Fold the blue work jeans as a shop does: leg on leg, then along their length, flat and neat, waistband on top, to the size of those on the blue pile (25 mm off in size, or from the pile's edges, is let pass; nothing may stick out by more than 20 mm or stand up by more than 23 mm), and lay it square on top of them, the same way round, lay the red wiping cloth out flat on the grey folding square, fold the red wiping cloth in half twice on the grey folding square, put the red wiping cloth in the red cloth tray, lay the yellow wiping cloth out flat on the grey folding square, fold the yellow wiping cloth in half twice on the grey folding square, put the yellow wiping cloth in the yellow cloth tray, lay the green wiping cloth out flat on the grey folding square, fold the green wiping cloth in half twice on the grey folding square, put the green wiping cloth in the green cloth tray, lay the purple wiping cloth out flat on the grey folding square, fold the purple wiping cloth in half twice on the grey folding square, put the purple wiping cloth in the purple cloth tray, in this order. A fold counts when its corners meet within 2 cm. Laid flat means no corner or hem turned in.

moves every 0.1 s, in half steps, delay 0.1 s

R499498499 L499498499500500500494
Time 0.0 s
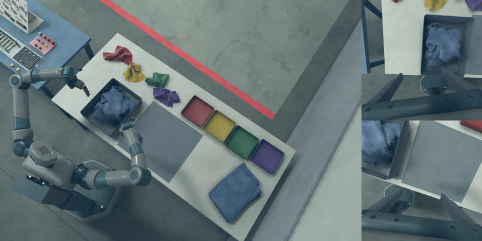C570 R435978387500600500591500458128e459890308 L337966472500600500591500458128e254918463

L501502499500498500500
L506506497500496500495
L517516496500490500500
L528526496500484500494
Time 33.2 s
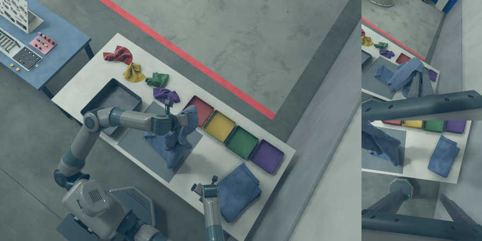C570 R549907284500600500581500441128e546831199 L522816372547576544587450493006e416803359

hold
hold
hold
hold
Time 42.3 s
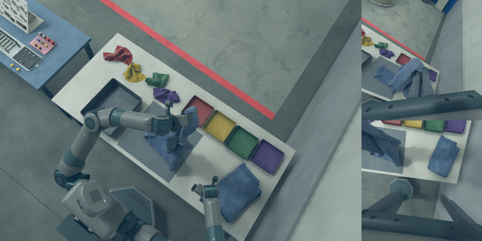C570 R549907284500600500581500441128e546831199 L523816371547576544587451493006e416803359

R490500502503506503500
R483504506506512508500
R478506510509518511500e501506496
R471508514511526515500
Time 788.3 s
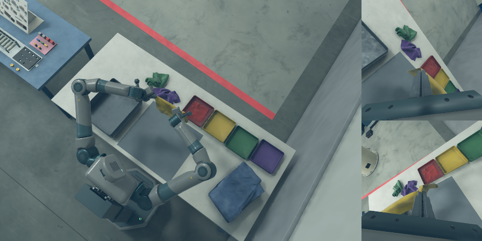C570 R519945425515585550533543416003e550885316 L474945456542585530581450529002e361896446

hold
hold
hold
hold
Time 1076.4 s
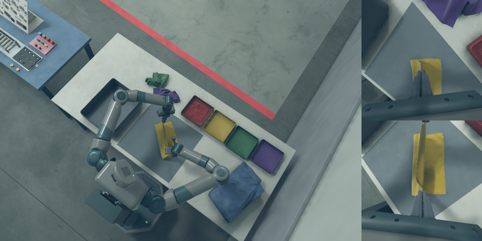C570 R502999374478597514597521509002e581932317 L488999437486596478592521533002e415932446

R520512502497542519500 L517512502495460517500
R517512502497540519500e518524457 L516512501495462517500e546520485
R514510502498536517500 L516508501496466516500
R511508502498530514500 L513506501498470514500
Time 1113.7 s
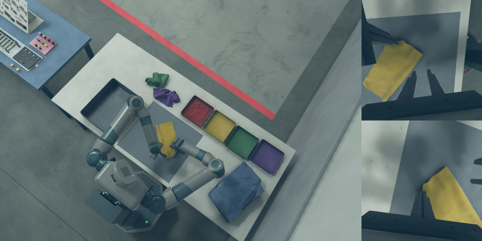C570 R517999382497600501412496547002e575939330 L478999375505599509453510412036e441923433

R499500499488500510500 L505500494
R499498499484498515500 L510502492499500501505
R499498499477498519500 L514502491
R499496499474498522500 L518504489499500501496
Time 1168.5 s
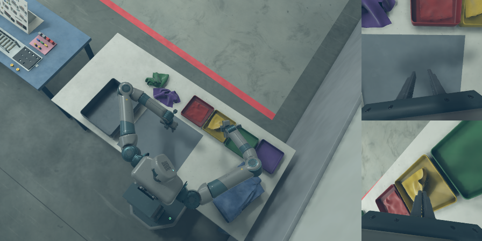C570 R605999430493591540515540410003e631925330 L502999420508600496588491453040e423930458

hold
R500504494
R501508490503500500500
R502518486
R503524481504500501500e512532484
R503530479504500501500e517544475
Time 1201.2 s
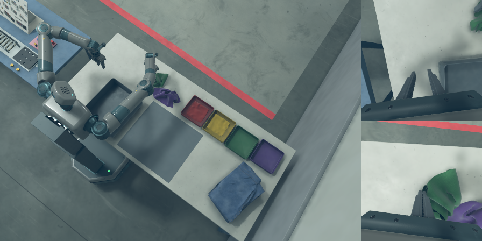C570 R461999553504600499575496433002e456946472 L359999548500600500583500445040e277918564

R501438490500496492500
R501436487501490493500
R502434483501486493500
R505432480502480491500
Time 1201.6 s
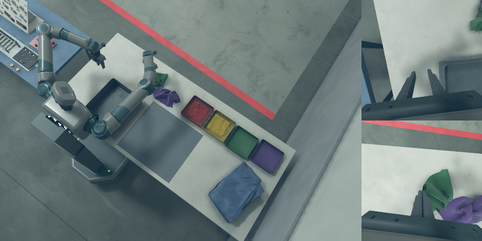C570 R461999552509600500576493435002e458938471 L359999548500600500583500445040e277918564

R506430478504476490500e517444478
R506428478504472490500
R506426478502470489500
R503426479504470487500
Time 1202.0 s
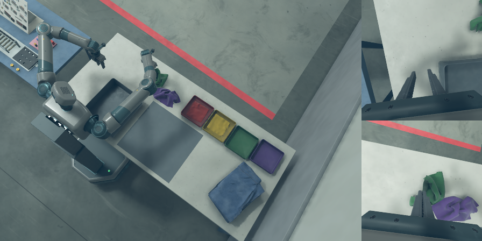C570 R462999549514599503582490444002e462929466 L359999548500600500583500445040e277918564

R503426479504468487500
R500426479504468487500
R498426482504468487500e509446473
R496426483501468487500
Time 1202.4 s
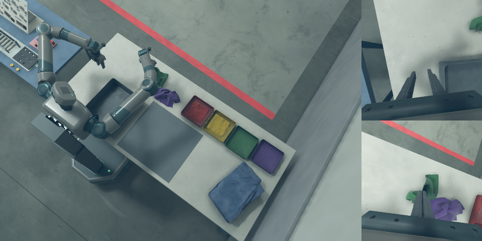C570 R463999546520598508590485459002e465920461 L359999548500600500583500445040e277918564

R495428485499466486500
R497430486499464486500
R495432487499464486500
R495432487499464483500
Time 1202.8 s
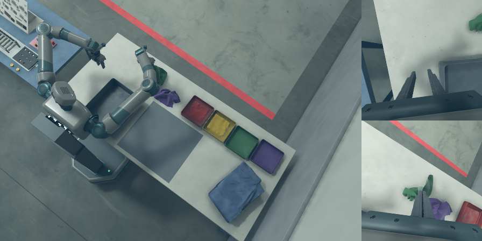C570 R462999544525596513594479475002e466911456 L359999548500600500583500445040e277918564

R494432486499464483500e496456480
R494430486499462483500
R492430488499462483500
R492430488499462483500
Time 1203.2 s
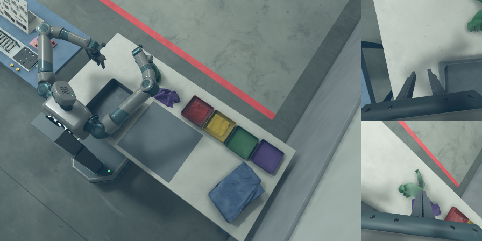C570 R461989543531593518595470494002e466904452 L360999548500600500583500445040e277918564

R490432488499462483500
R491432489499462483500e496462475
R491430489499464483500
R491428489501464482500
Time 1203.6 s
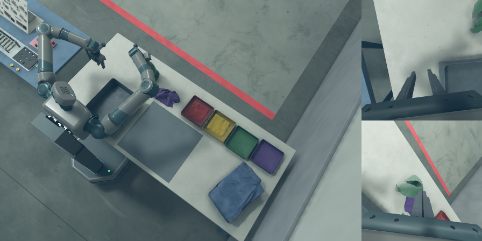C570 R460979541535591525591461514002e466897447 L360999548500600500583500445040e277918564

R490424488502464480500
R488418486505464477500
R485414487505462477500e495454461
R484412488506462476500
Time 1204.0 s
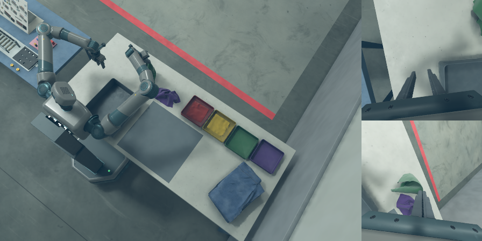C570 R459967540538587532582452530002e466891442 L360999548500600500583500445040e277918564

R483412489506460476500
R483414489506460476500
R484416491506462476500
R487420491505464477500
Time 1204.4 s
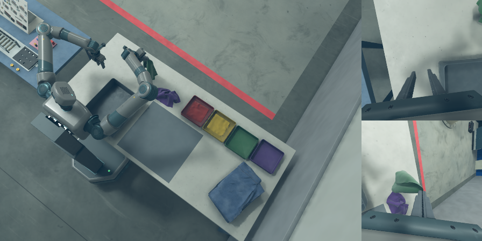C570 R456954539541580543567441545002e465884435 L359999548500600500583500445040e277918564

R487424491503468479500e498472463
R487432491503472481500
R487442491504476484500
R488456492502482489500
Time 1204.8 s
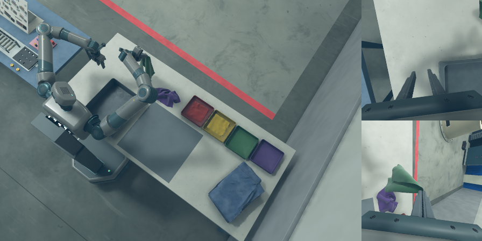C570 R454942538542574553551433554002e465879428 L360999548500600500583500445040e277918564

R490468493502486491500
hold
hold
hold
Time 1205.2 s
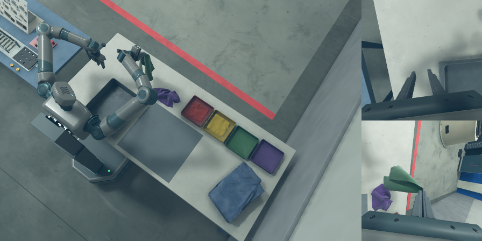C570 R452936537541571557542430557002e465877425 L360999548500600500583500445040e277918564

R500496497
hold
hold
hold
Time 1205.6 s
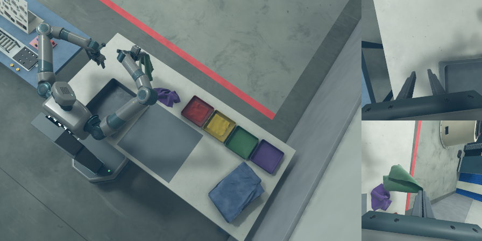C570 R452936537541571557542430558002e465877424 L360999548500600500583500445040e277918564

hold
R499498499
hold
hold
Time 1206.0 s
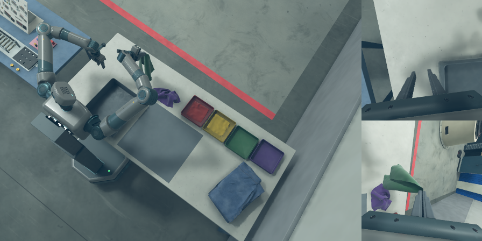C570 R452936537541571557542430558002e465877424 L360999548500600500583500445040e277918564

hold
hold
hold
hold
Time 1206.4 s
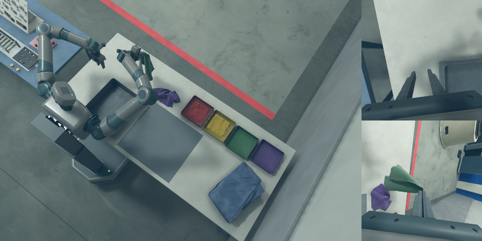C570 R452936537541571557542430558002e465877424 L360999548500600500583500445040e277918564

hold
hold
hold
hold
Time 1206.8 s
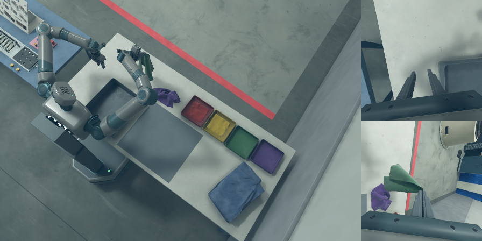C570 R452936537541571557542430558002e465877424 L360999548500600500583500445040e277918564

hold
hold
hold
hold
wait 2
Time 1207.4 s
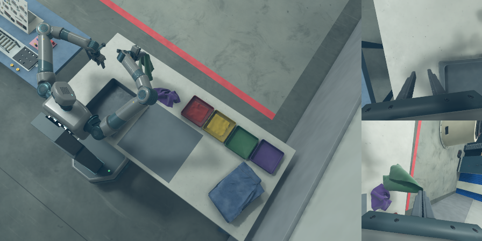C570 R452936537541571557542430558002e465877424 L360999548500600500583500445040e277918564

hold
hold
hold
hold
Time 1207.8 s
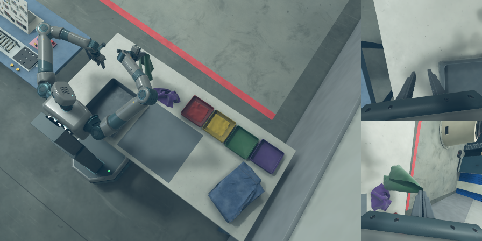C570 R452936537541571557542430558002e465877424 L360999548500600500583500445040e277918564

hold
hold
hold
hold
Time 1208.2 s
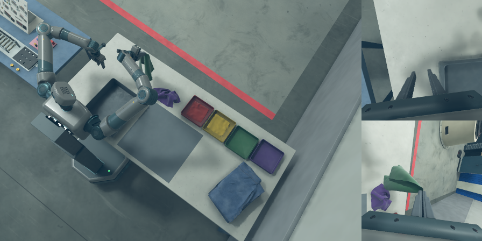C570 R452936537541571557542430558002e465877424 L360999548500600500583500445040e277918564

hold
hold
hold
hold
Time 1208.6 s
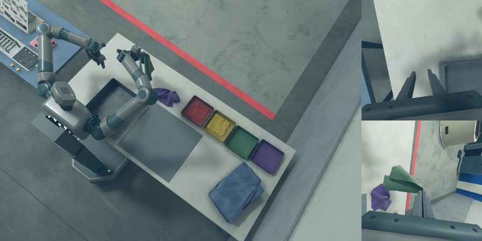C570 R452936537541571557542430558002e465877424 L360999548500600500583500445040e277918564

hold
R500498497500498500500 L501498499499498499504
R500498497500496500500 L501498499497496497500
R498498496500494500500 L506498500494492497500
R498496496500490500500 L510498501493488496500
R498496493500488500500 L514498502488482495500
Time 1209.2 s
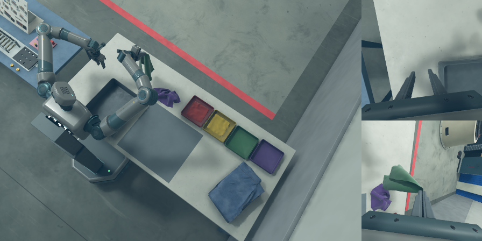C570 R452936537540571558541430558002e466877424 L360999548501600499584498446044e277919564

R498496490501484499500 L517498502485478492500
R497496489501482499500 L522498506483474489500
R495496487500478500500 L523496507481472488500
R495494487500476500500e523516469 L529496510480468487500
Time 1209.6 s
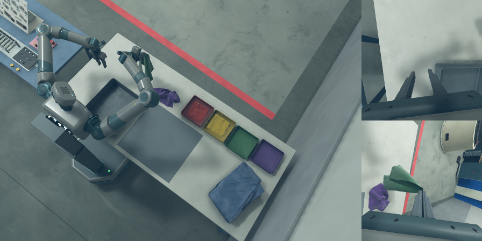C570 R452936536536571561536429561002e468879421 L362999549505600492589492456044e276921565

R495494487501474501500 L532494510475466486505
R495494487500472500500 L533496511474462484500
R494494486500470500500 L536494511474460484497
R494494486500468500500 L536496511472460486500
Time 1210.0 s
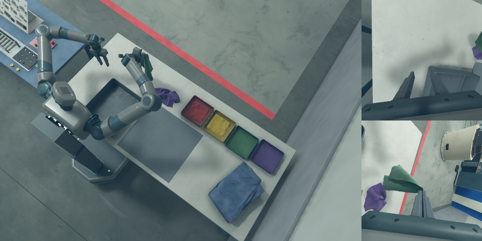C570 R451935535527571565528429565002e472881415 L367999550514597481595481474049e273924565

R494496486500468500500 L539494511471458484500
R495496485501468501500 L539492511471458484500
R494496483501468501500 L539492511472458483500
R494494483501468501500 L539492511472458483500
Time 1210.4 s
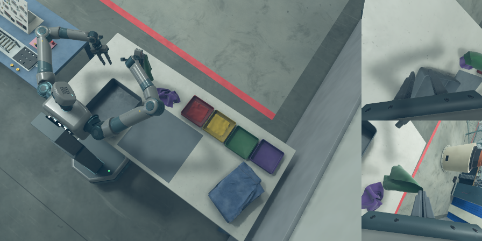C570 R451935533516571569516430569002e476886410 L373999552527592471596472499047e270929565

R494494483500468500500e521528474 L539494511472458483503
R495496485500468500500 L539494511472460483500
R494496486500468500500 L536494511474462484500e487524499
R495496487500470500500 L534494507472466486500
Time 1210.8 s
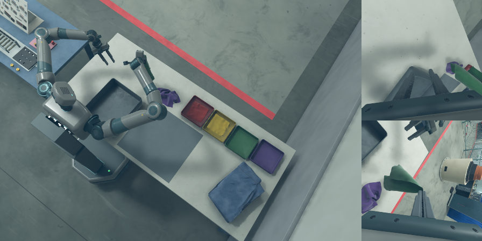C570 R450934531504571570505430571002e480890405 L379999554542584466591465525050e267934565

R495496487500472500500 L534494504472470486500
R495496487500472500500 L534492501468476484500
R492496488500470500500 L537492498465480485500
R494496486501468501500 L541492497461482483500
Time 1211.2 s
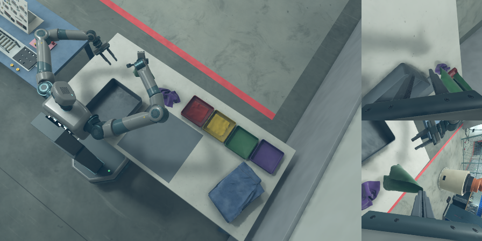C570 R449934529493571570493430571002e483895402 L385999555554575462582464545050e265938565

R494496486501466501500 L546494494458482484500
R494498486501466501500 L549494491455482481500
R492498485500464500500 L550492489455482481500
R494498483500464500500 L550494489455482481500
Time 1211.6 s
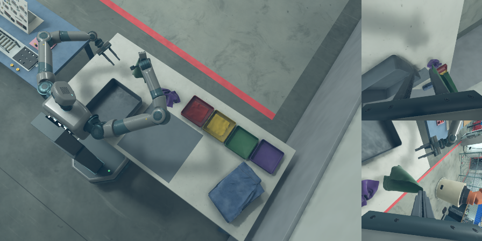C570 R448934528480571568481429568002e485900401 L392999555564561452574469560050e267946565

R494496483500464500500 L552494491455482481500
R494498483500464500500e508528512 L552496491455482481500e521590492
R495496485501464501500 L550496489458482481500e522598488
R495498485500466500500 L548496489460484482500e520602483
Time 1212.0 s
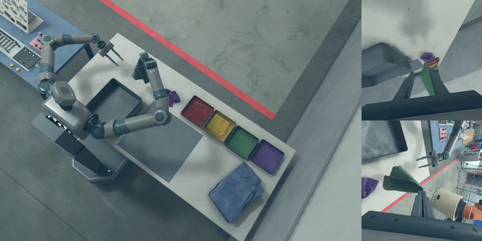C570 R447933526468571563469430564002e487905402 L400998554573542446565479573050e269957565

R494496486500468500500 L545494489461484483500e520600481
R494498486500472500500 L541494491464486483500e520596478
R495496487501474501500 L538494491467486486500e520592475
R495496487501478501500 L532494491473488489500
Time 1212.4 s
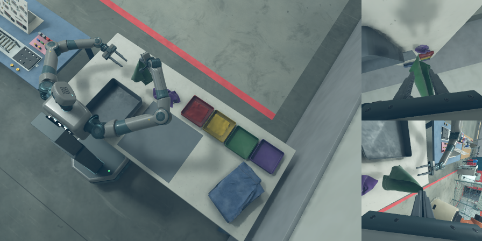C570 R447933524457571556458430557002e488909404 L407998552581523446558490581050e272972562

R495498487500480500500 L527496492477490490500e519568476
R497498492501486499500 L521496495483492492500
R495498493500490500500 Le515544484
L507496498493496496500
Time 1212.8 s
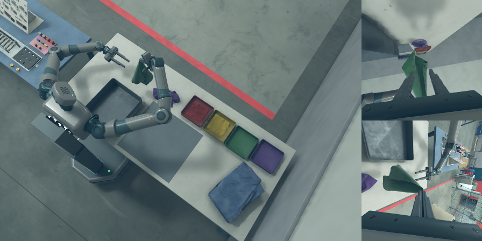C570 R446933522451571551452429552002e488910406 L412997551585512448553499585050e274982559

L503498497497498497500
hold
hold
hold
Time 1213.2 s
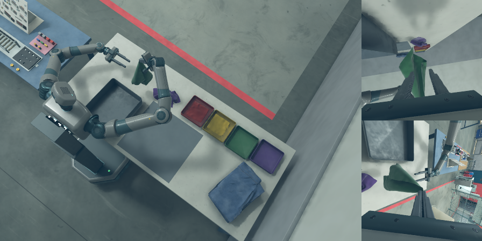C570 R446933522450571550451429551002e488911407 L413997551586509449551500586050e275986557

L499498499
hold
L497498500
R497498500 L496498502
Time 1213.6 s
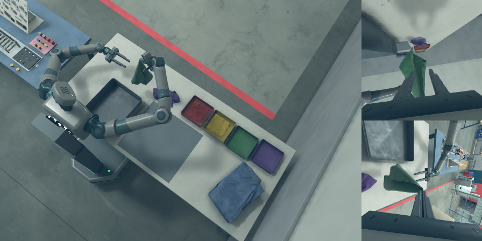C570 R446933522450571550451429551002e488911407 L413997551586509449551500586050e275986557

hold
hold
hold
hold
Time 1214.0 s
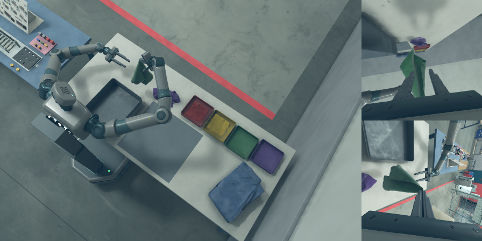C570 R446933522450571550451429551002e488911407 L413997552586509449551500586050e275986557

hold
B499498500
B497493500
R498498496501500499500 B493485500
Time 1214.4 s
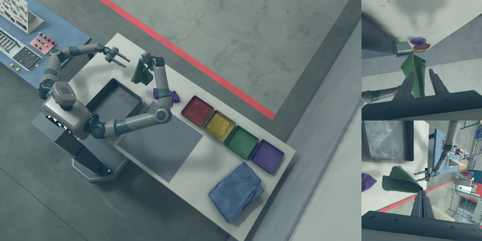C570 R446933522450571550451429551002e488911407 L413997551586509449551500586050e275986557

B489477500
B486469500
B484463500
B481457500
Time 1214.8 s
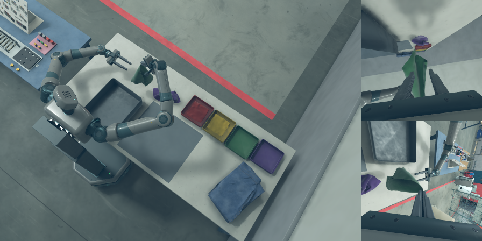C570 R450933514450571550451429551002e493911398 L417997543586508449551500586050e279986549

B478451500
L500498497 B476446500
B474442500
B472439500
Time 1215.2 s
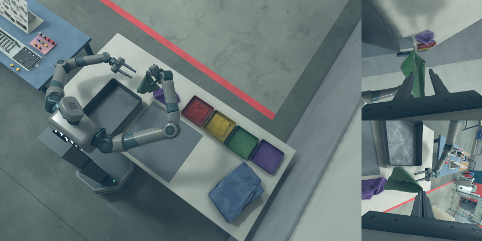C570 R461933496450571550451429551002e504911379 L428997525586508449551500586050e290986530

B471436500
B470434500
B469432500
B469432500
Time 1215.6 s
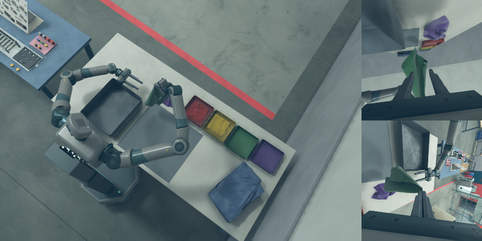C570 R476933470450571550451429551002e519911354 L443997499586509449551500586050e305986505

B470433500
B471434500
B472436500
B473440500
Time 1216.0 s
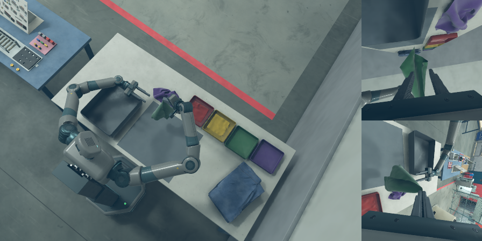C570 R492933443450571551451429551002e534911328 L459997472586509449551500586050e320986478

B474444500
B476448500
B479453500
B482460500
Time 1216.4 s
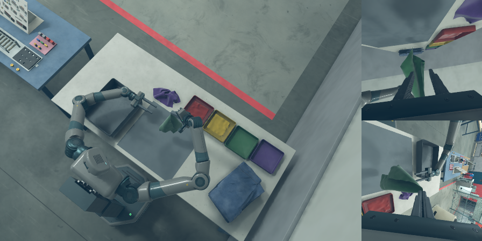C570 R505933420450570551451429551002e547911305 L472997449586509449551500586050e334986455

B485466500
B488473500
B491480500
B494487500
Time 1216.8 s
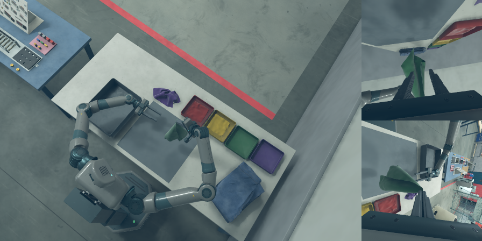C570 R514933406450570551451429551002e556911291 L480997435586509449551500586050e342986441

hold
hold
hold
hold
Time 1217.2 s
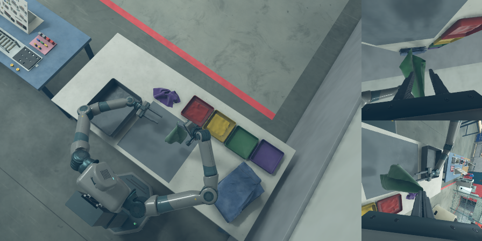C570 R515933403450570551451429551002e558911288 L482997432586509449551500586050e344986438

hold
hold
hold
hold
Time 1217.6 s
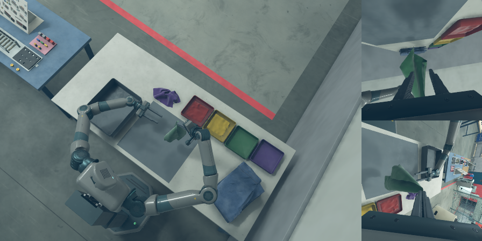C570 R515933403450571550451429551002e557911288 L482997432586509449551500586050e344986438

hold
hold
hold
hold
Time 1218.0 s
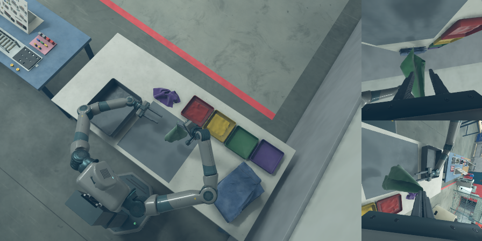C570 R515933403450571550451429551002e557911288 L482997432586509449551500586050e344986438

hold
hold
hold
hold
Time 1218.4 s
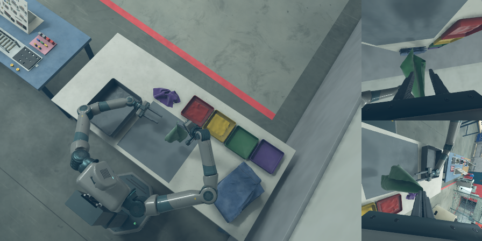C570 R515933403450571550451429551002e558911288 L482997432586509449551500586050e344986438

hold
hold
hold
hold
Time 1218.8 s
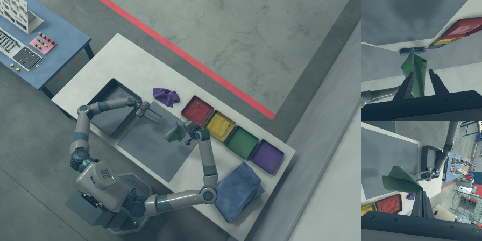C570 R515933403450571550451429551002e557911288 L482997432586509449551500586050e344986438

hold
hold
hold
hold
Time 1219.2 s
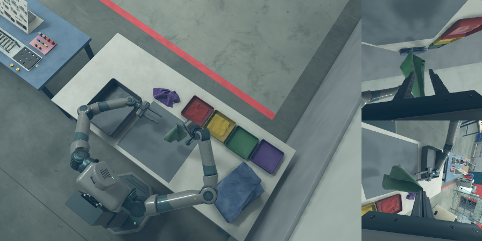C570 R515933403450571550451429551002e557911288 L482997432586509449551500586050e344986438

hold
hold
hold
hold
